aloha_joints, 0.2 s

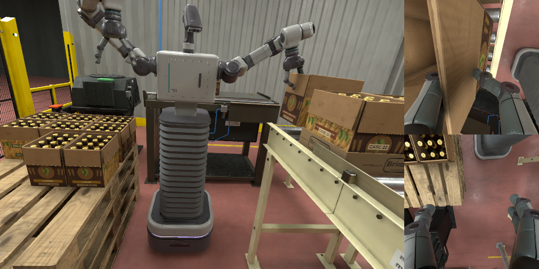R joints 1 133 22 108 -45 90 118, 395 -289 1276, 0 0 -100, 0 100 0, 126, tips 0 -73 146, 12 71 147, -12 71 147. L joints 42 127 -25 116 -76 95 -85, 308 539 1218, 0 33 -94, 0 -94 -33, 1, tips 0 9 145, 12 -9 146, -12 -9 146. Torso joints 290. Camera 1294 16 1289, -94 7 -33, 5 100 7
[0.741, 2.222, -0.445, 2.021, -1.318, 1.650, -1.475, 0.01, 0.000, 0.009, 0.145, 0.012, -0.009, 0.146, -0.012, -0.009, 0.146, 0.015, 2.313, 0.377, 1.882, -0.788, 1.562, 2.054, 1.00, 0.000, -0.073, 0.146, 0.012, 0.071, 0.147, -0.012, 0.071, 0.147, 0.290]

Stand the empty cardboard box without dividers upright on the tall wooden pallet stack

[0.690, 2.216, -0.350, 2.083, -1.286, 1.670, -1.375, 0.00, 0.000, -0.010, 0.134, 0.012, 0.008, 0.138, -0.012, 0.009, 0.138, 0.014, 2.313, 0.376, 1.882, -0.788, 1.562, 2.053, 0.85, 0.000, -0.062, 0.146, 0.012, 0.060, 0.147, -0.012, 0.060, 0.147, 0.290]
